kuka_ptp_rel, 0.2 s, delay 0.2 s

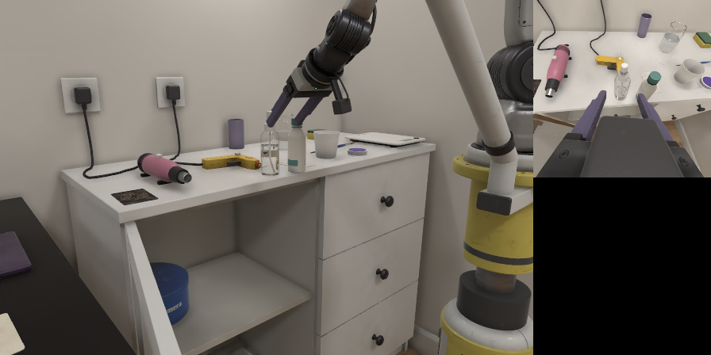R joints -44 4 29 125 74 -40 -28, 376 161 498, 76 -13 -64, -16 -99 0, 58. Camera -240 711 583, 75 -61 -24, -63 -78 -1

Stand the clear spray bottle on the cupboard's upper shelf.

PTP_REL {A1 2.19, A2 1.82, A3 1.94, A4 -2.33, A5 -3.99, A6 0.27, A7 2.53}
